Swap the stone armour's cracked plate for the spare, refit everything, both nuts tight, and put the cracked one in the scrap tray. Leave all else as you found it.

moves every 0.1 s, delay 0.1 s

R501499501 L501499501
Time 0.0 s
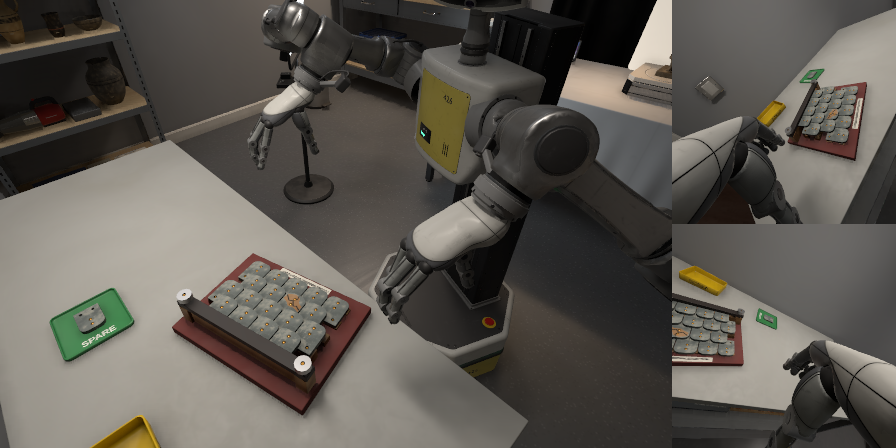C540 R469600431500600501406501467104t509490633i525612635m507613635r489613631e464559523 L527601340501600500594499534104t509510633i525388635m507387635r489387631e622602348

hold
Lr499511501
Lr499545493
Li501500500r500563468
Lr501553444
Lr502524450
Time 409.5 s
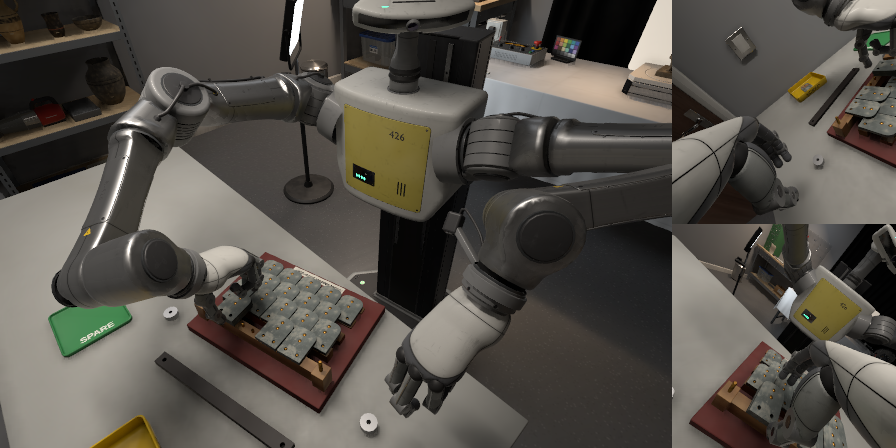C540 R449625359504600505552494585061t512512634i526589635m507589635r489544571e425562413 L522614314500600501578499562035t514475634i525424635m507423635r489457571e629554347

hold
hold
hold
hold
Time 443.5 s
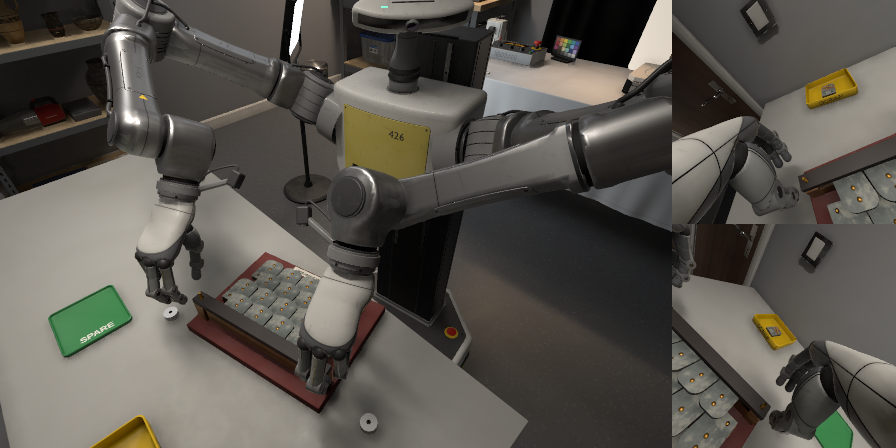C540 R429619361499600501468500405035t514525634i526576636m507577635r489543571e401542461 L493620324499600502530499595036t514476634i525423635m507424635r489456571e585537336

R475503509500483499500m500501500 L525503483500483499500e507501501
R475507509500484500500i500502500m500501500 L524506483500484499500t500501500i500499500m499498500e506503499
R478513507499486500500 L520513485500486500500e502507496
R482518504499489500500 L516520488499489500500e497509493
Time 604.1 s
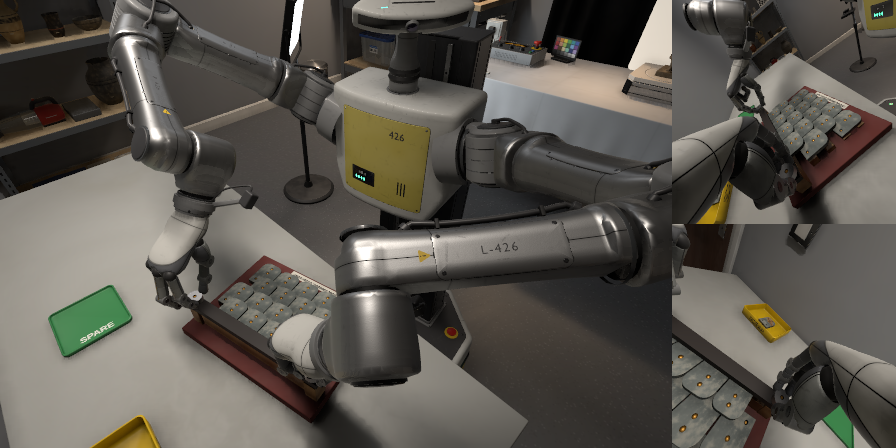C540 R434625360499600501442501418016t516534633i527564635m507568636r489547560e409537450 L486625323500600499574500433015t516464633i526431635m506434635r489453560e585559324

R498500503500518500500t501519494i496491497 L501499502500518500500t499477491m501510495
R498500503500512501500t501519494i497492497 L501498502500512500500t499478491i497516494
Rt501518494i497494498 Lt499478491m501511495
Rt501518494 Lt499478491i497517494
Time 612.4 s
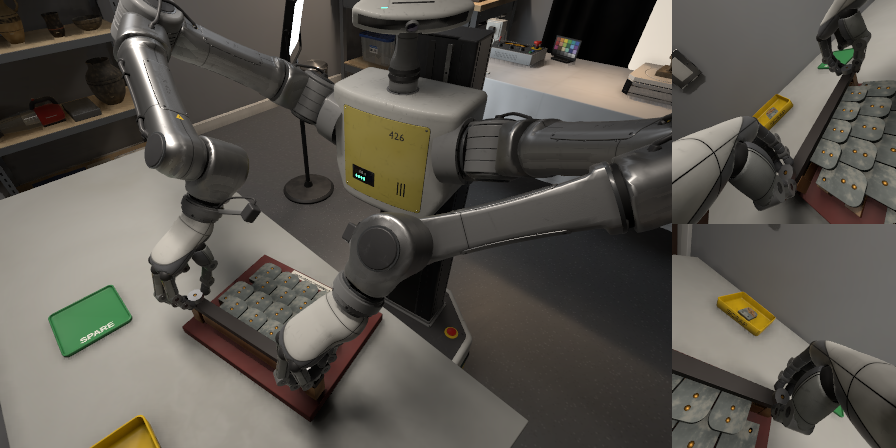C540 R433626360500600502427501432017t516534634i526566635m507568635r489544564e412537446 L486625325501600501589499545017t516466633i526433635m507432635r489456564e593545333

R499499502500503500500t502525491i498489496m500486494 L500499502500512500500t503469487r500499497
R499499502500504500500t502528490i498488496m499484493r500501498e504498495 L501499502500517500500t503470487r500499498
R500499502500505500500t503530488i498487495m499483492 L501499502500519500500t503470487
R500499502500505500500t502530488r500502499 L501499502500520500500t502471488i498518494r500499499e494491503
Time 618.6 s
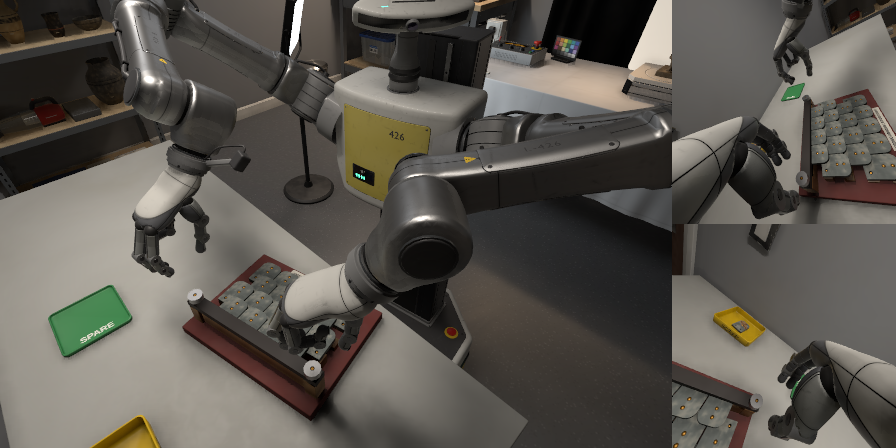C540 R431606366499600501433501425049t513518634i525584635m507583635r489543571e408531463 L492606326501600500600499501045t514480634i525418636m507419635r489456571e603539339

R495484519500483499500t499493500i500506500m500507500e487506533 L514487503500483499500t499507500i500493500m500493500
R494484518500484500500t498491500i500509500m500510500 L514488503500483499500t498510500i500490500m500490500
R495484518500484500500t498491500i500510500m500510500 L513488504500482500500t498511500i500490500m500489500e511495510
R497489513500489499500 L513488504500482500500i500493500
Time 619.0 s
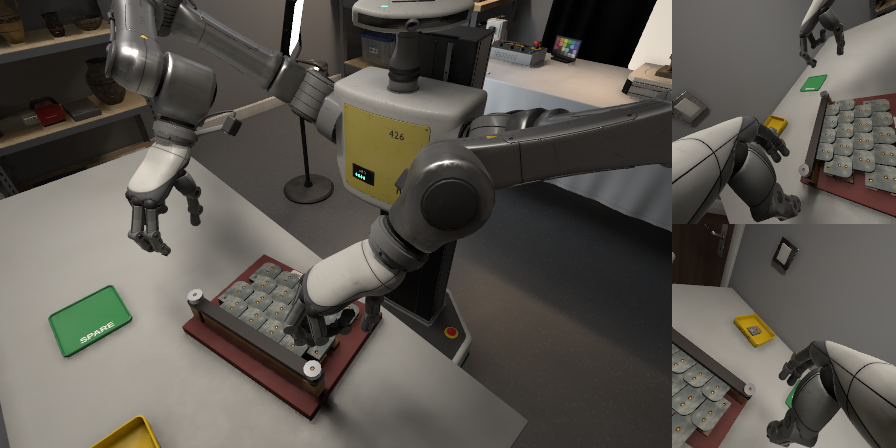C540 R429599374499600501453500412065t512510634i525592635m507592635r489543571e403533477 L498601327501600501597499526063t512489634i526409636m507409635r489456571e610538344

L513487504499483500500i500496500
L508491502499489500500
L504497501
hold
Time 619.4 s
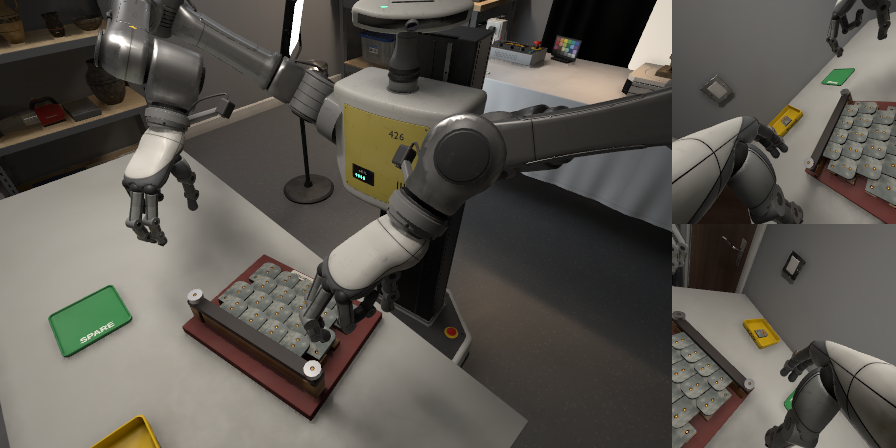C540 R429597376500600501460501409074t511506634i525596635m507597635r489543571e402534479 L502597328500600500589500545075t511495634i526404636m507404635r489456571e613537346

hold
hold
hold
hold
L501499501500500499500
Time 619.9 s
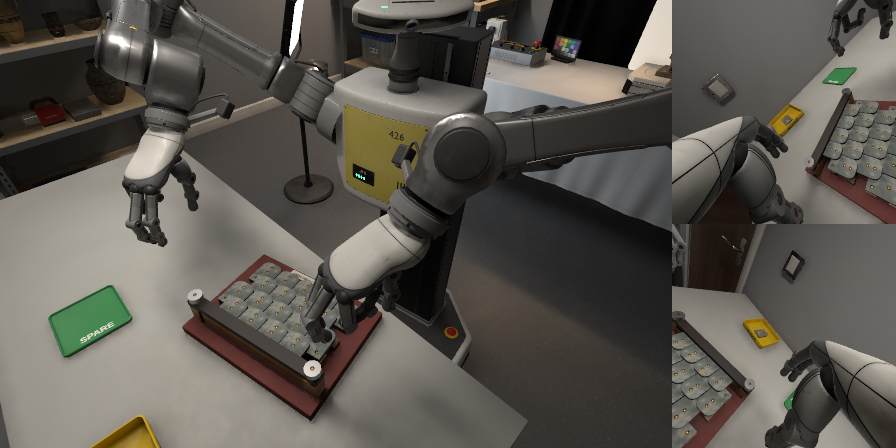C540 R429597376500600501459501409075t511506634i525596635m507597635r489543571e402534479 L502597328500600500589500545075t511495634i526404636m507404635r489456571e613537346

hold
hold
hold
hold
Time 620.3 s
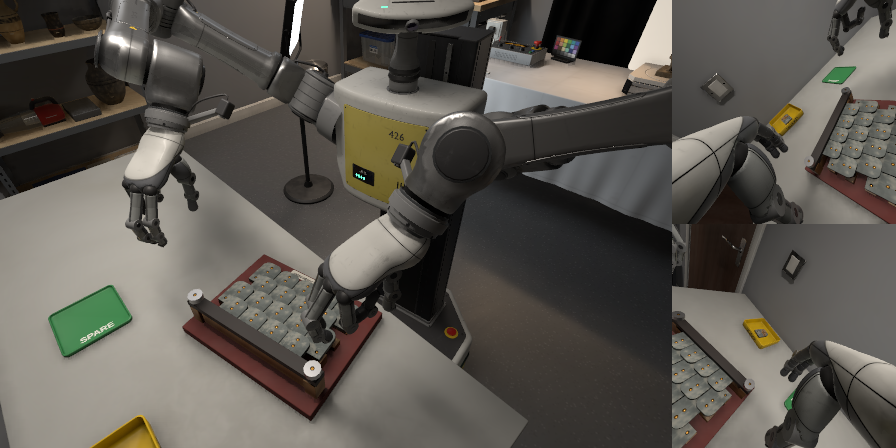C540 R429597376500600501459501409075t511506634i525596635m507597635r489543571e402534479 L502597328501600500589499545075t511495634i526404636m507404635r489456571e613537346

hold
hold
hold
hold
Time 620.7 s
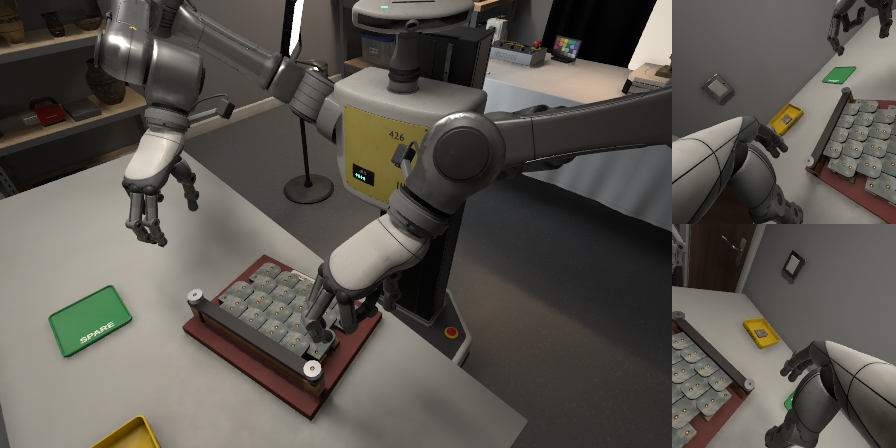C540 R429597376500600501459501409075t511506634i525596635m507597635r489543571e402534479 L502597328501600500589499545075t511495634i526404636m507404635r489456571e613537346

hold
hold
hold
hold
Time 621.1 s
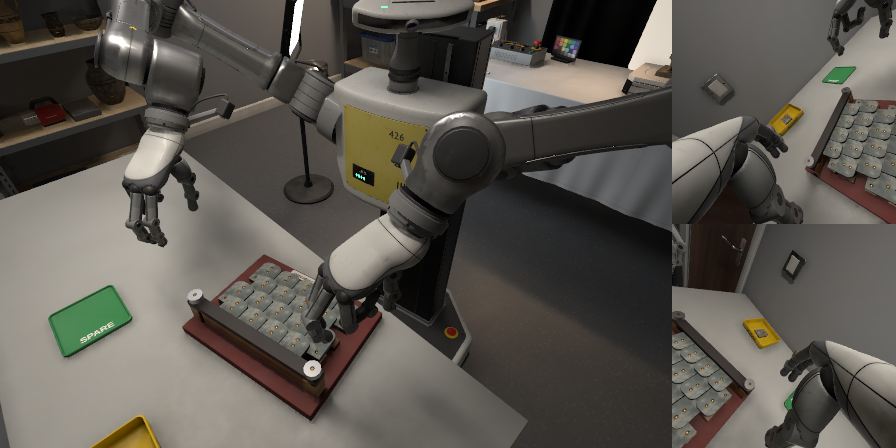C540 R429597376500600501459501409075t511506634i525596635m507597635r489543571e402534479 L502597328501600500589499545075t511495634i526404636m507404635r489456571e613537346

done
